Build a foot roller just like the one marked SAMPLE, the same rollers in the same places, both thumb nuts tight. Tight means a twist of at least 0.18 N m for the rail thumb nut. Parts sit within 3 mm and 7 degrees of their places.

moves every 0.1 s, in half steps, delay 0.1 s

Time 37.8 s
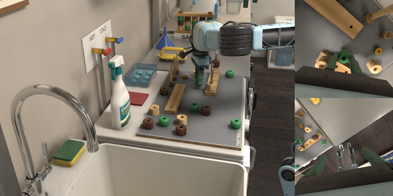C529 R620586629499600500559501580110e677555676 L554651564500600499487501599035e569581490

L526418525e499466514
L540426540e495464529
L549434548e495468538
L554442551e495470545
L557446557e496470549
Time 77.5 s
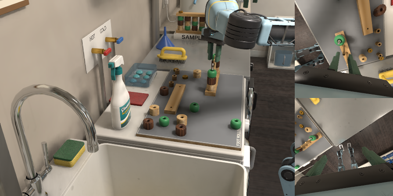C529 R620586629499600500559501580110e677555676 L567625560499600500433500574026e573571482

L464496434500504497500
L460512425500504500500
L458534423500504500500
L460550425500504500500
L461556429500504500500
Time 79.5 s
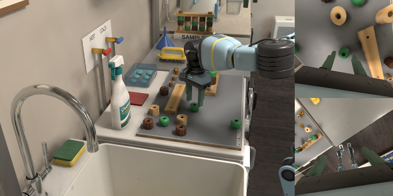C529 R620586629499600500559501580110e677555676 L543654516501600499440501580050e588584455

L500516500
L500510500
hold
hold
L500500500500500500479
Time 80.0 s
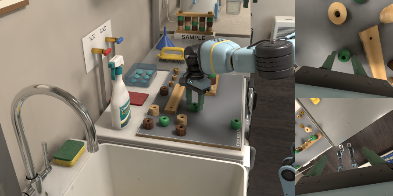C529 R620586629499600500559501580110e677555676 L543658516501600499440501580050e588585456

hold
hold
hold
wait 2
L504480505500500500490
L507456512
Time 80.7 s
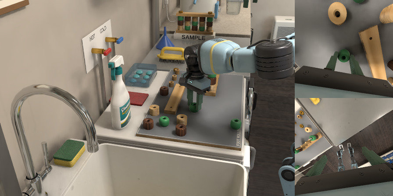C529 R620586629499600500559501580110e677555676 L543657516501600499440501580036e588585456

L517434530
L527422550
L535418562e478476523
L537422568e474470531
L538422569
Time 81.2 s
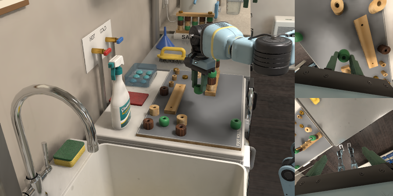C529 R620586629499600500559501580110e677556676 L549638528500600499440501580036e584579460

L540426568
L542434574
L547448580
L550472588e466470566
L550496591e468472575
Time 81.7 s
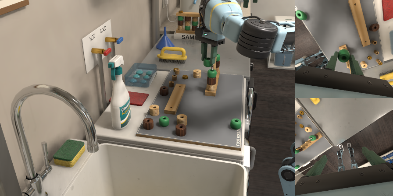C529 R620586629499600500559501580110e677555676 L561620549500600499439501580036e575571476

L553510594e470478581
L554516592e474484585
L550516588e479488589
L544514580e484492579
L533510560e491496562
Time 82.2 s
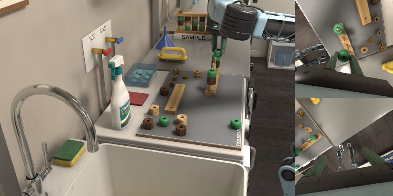C529 R620586629499600500559500580110e677556676 L576623574500600499439501580036e569567499

L521506539e496496539
L509502518
L503500503
hold
hold
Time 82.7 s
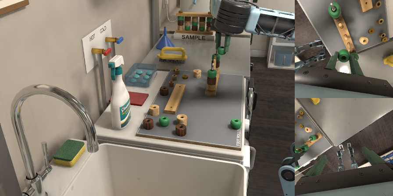C529 R620586629499600500559501580110e677556676 L580624581500600499439501580036e568566505

L485504510
L470510517
L471518515
L480522511
L489528506
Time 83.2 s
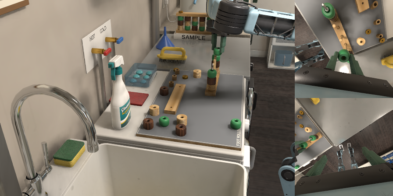C529 R620586629499600500559501580110e677556676 L575627584500600499440501580036e567569508

L497536503
L500558500
L500576500e495530504
L502578499e497528505
L502570499e497528503
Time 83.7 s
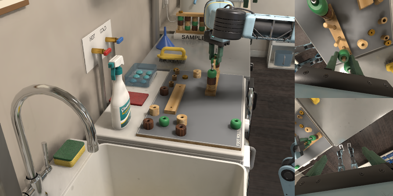C529 R620586629499600500559501580110e677556676 L574642584500600499440501580036e566576509

L500554500
L500534500
L500514500
hold
hold
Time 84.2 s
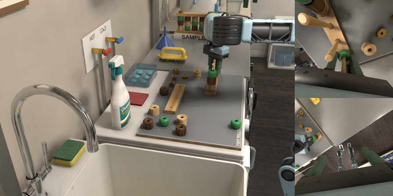C529 R620586629499600500559501580110e677556676 L574653584500600499440501580036e566580510

hold
hold
L500500500500500500514
hold
hold
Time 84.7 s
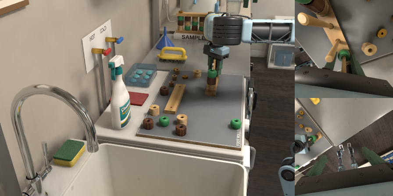C529 R620586629499600500559501580110e677556676 L574653584500600499440500580050e566580510

hold
L500490500
L500472500
L498448501
L497422503
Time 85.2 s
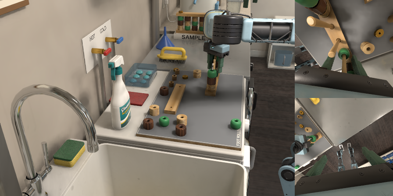C529 R620586629499600500559501580110e677556676 L574647584500600499440500580050e566577509

L494406502e506454498
L491404505e507450499
L482418512
L468442518
L456476522
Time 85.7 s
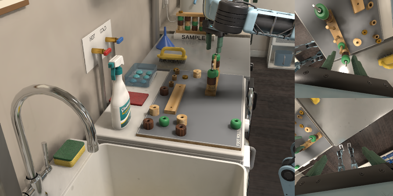C529 R620586629499600500559501580110e677556676 L570624587500600499440500580050e568567510

L449518529
L449556529
L459582523e496532527
L473590514
L482586509
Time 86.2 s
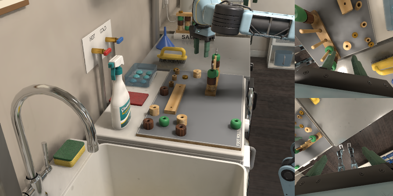C529 R620586629499600500559501580110e677556676 L559636593501600499440501580050e567572516

L487572506501498502500
L491550505
L495528504
hold
hold
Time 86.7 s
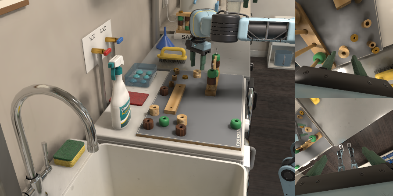C529 R620586629499600500559501580110e677555676 L556651594500600499439500579050e566580519

hold
L500516500
L499532498
L499534498
L500528500
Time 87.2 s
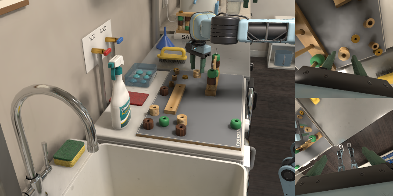C529 R620586629499600500559501580110e677556676 L556656594500600499439500579050e566583520

L502520499
L500512500
L500506500
hold
hold
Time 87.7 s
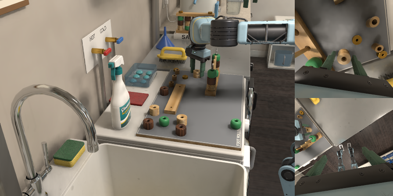C529 R620586629499600500559501580110e677556676 L556659594500600499439500579050e566585520

L500500500500500500479
hold
hold
hold
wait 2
L502484499500500500490e500484500
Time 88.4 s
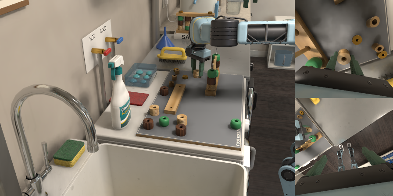C529 R620586629499600500559501580110e677556676 L556659594500600499439500579036e566585520

L504464499
L513438497
L523422494500498500500
L528414493500496500500
L532416492499494498500e504452489
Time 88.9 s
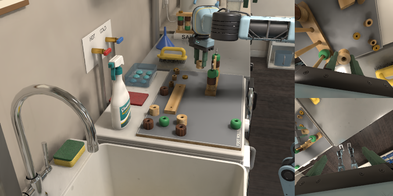C529 R620586629499600500559501580110e677555676 L561642593499600500438500578036e567576517

L531426493e504460489
L529438492500496500500e504470489
L531458490500494500500
L534472491500494500500
L532488492499496498500
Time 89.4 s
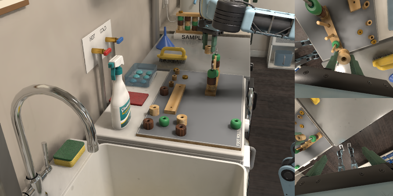C529 R620586629499600500559501580110e677556676 L569627591499600500434500575036e568568513

L526490494
L516496497500498500500
hold
hold
hold
L503506485
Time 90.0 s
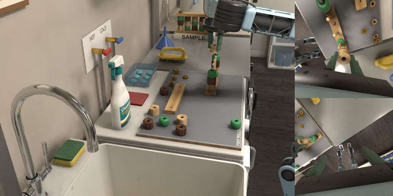C529 R620586629499600500559501580110e677556676 L573626590499600500433500574036e568567513

L506512469
L506518472
L503524485499500498500
L501536494
L500548500e497518503
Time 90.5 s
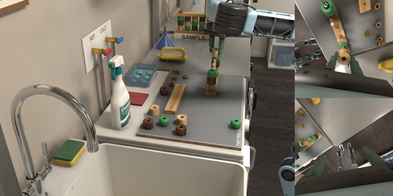C529 R620586629499600500559501580110e677555676 L574630585500600499433501574036e567571508

L500562500e497522505
L500566500e497526505
L500554500
L500532500
L500514500
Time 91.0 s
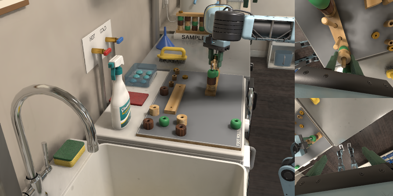C529 R620586629499600500559501580110e677556676 L574646585500600499433501574036e566577510

L500504500
hold
hold
L500500500500500500514
hold
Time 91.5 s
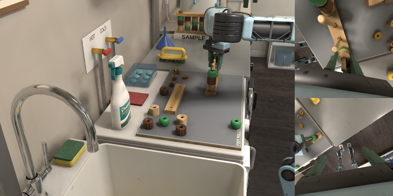C529 R620586629499600500559501580110e677556676 L574647585500600499433501574043e566577510

hold
hold
L500496500
L500480500
L499458498
L494430489
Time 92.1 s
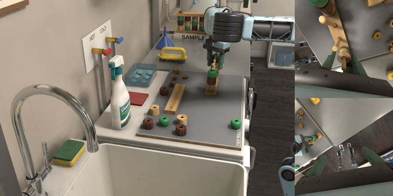C529 R620586629499600500559501580110e677556676 L574644585500600499433501574050e567575509

L490412478e507458471
L479424452
L471448429
L462472412500500500500
L456486404
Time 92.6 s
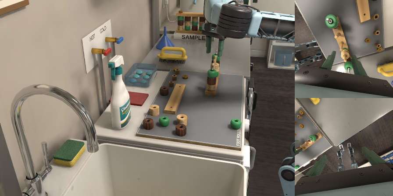C529 R620586629499600500559501580110e677556676 L569626572500600500433500574050e570570492

L455496403e527510409
L456500404
L459508405
L459520405
L457528406
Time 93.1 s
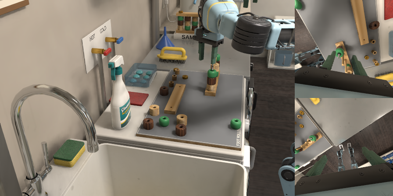C529 R620586629499600500559501580110e677556676 L557626545500600500433500574050e578575469

L459530407
L460532409
L459534407
L460536409
L459536407
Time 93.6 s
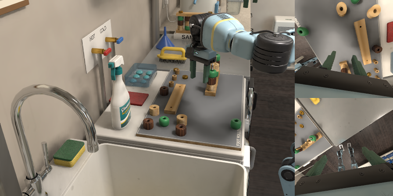C529 R620586629499600500559501580110e677556676 L545635520501600500433501574050e589582454

L459536407
L460534409
L459534407
L460534409
L462532415
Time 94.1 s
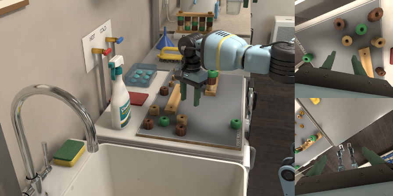C529 R620586629499600500559501580110e677556676 L534644494501600500433501574050e596585448

L466530422
L473522442
L484514464
L492506483
hold
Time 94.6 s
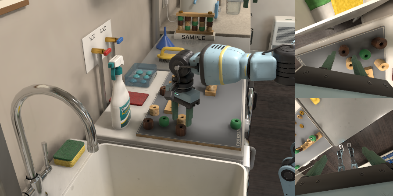C529 R620586629499600500559501580110e677556676 L527651478501600500433501574050e596585447

hold
hold
L500516503
L500530503
L500534503
